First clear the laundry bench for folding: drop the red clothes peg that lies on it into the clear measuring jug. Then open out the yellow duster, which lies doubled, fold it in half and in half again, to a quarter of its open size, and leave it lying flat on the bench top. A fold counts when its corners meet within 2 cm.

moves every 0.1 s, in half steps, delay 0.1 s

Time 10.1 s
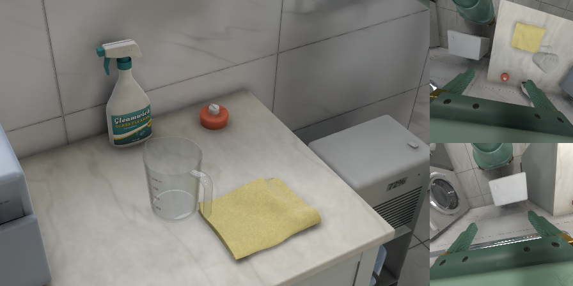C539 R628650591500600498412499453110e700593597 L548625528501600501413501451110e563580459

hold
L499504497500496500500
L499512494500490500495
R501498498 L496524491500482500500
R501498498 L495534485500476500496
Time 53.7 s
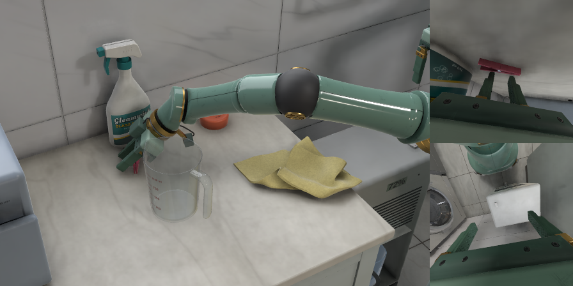C539 R638705573500600498412499453110e695646616 L450733525432574500502502400030e539660488

L522498499500498500500
L529498499
L531498500500498500500
L531498500500498500500
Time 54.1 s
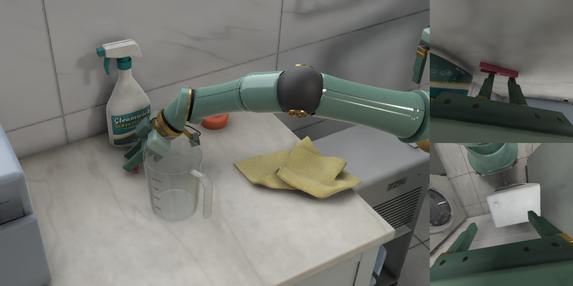C539 R638705573500600498412499453110e695646616 L455733525432574499503502400030e541656485

L531498500500498500500
L529498502500498500500
L529500502
L529502502501496498500
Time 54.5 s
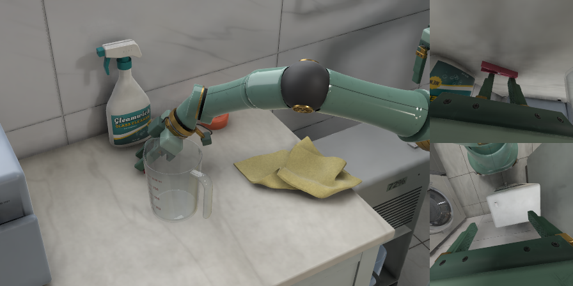C539 R638705573500600498412499453110e695646616 L461733526432573498504502400030e542653484

L528502503
L530500504498496499500
L530500504498494499500
L528498503500494500500
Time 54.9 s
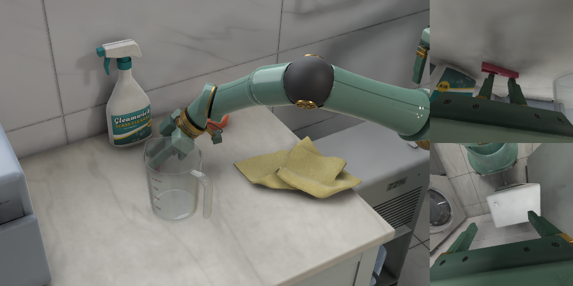C539 R638705573500600498412499453110e695646616 L468733527433574496507501400030e543650484

L528500503500496500500
L528500503500496500500
L530500504500494500500e507484511
L530498504e509482512
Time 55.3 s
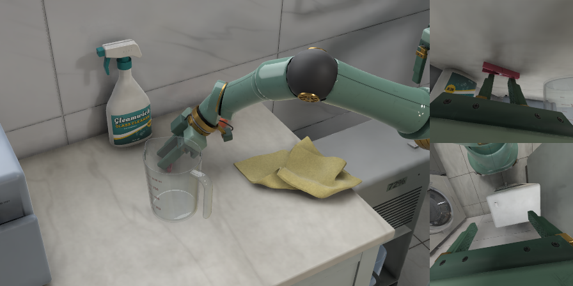C539 R638705573500600498412499453110e695646616 L473733527433574494511502401030e544648485

L530500504500496500500
L530500504500494500500
L529498506500494500500
L529498506501496498500
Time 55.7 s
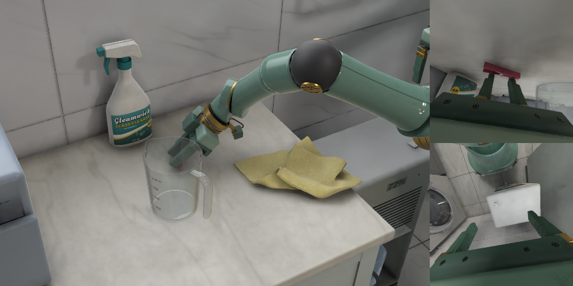C539 R638705573500600498412499453110e695647616 L480733529433573491515502401030e546644488

L529500506501496498500
L529500506500496500500
L531500507498494499500
L528500508
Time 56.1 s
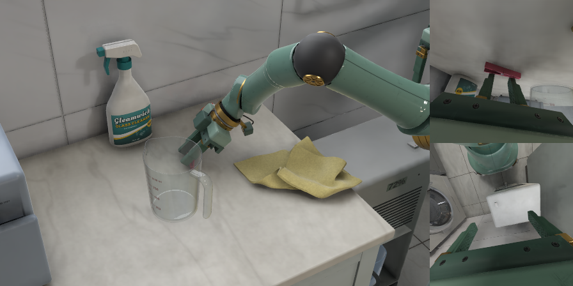C539 R638705573500600498412499453110e695647616 L486733530433574490518502402030e547642489

L524500507500496500500
L518500504e498502499
Le496506491
hold
